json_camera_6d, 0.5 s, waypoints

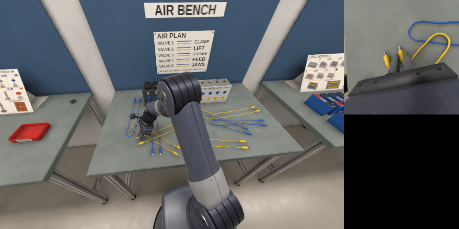R -196 135 758, -44 74 51, -36 -67 65, 13. Base. Camera 657, 0 -69 -72
{"arm": {"position": [-0.196, 0.135, 0.758], "rotation": [-0.821, -0.100, -0.562, -0.364, -0.667, 0.650], "gripper": 0.013}, "base": [0.000, 0.000, 0.000]}

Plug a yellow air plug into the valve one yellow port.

{"arm": {"position": [-0.188, 0.027, 0.696], "rotation": [-0.869, -0.400, -0.290, 0.098, -0.714, 0.693], "gripper": 0.000}, "base": [0.000, 0.000, 0.000]}
